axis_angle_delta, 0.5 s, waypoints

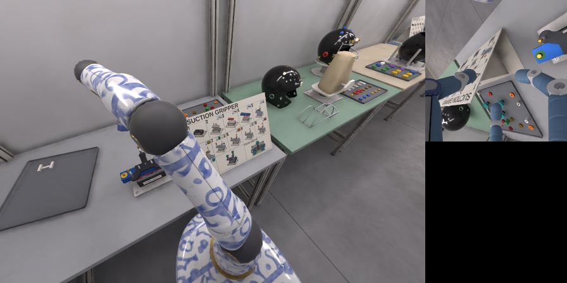R 473 56 261, -29 -50 -81, 84 27 -47, 62, tips 0 -40 146, 33 19 146, -34 19 146. Base. Head -30 47. Camera 9 111 657, 59 -34 -73, -50 -87 0

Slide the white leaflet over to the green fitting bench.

position: -0.3 -3.7 -2.9; rotation: -0.84 -0.07 -0.53 17.7; gripper: 5.5; thumb: 0.0 0.4 0.0; index: -0.4 -0.2 0.0; middle: 0.3 -0.2 0.0
base: 0.0 0.0 0.0
